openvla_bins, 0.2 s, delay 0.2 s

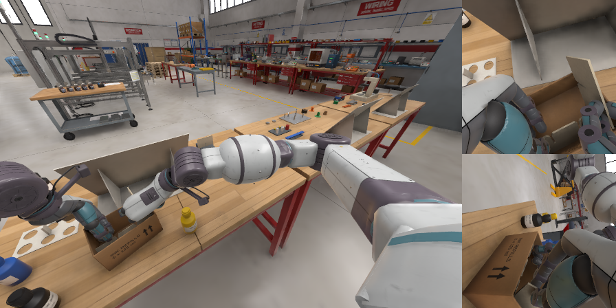R -290 177 500, -53 37 76, -67 37 -64, 0, tips 21 49 153, 30 66 154, 6 68 154. L -375 238 461, 46 82 34, 65 -4 -76, 10, tips 22 -43 154, 30 -73 155, 5 -73 155. Base. Head -34 34. Camera 1410, 0 -82 -57

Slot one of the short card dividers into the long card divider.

128 128 128 128 128 128 0 128 128 128 128 128 128 128 128 128 127 129 129 128 128 128 23 128 128 128 128 128 128 128 128 128 128 128 128 128 128
